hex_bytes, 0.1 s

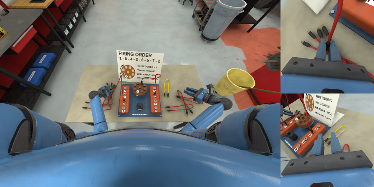R 348 611 339, -61 44 66, 73 0 68, 23. L -281 788 441, 27 73 63, 50 45 -74, 14. Base. Head 0 63. Camera 832, 0 89 45, 100 0 0

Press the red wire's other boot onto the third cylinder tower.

800800800800800800C1F800800800800800800FFF800800800800800
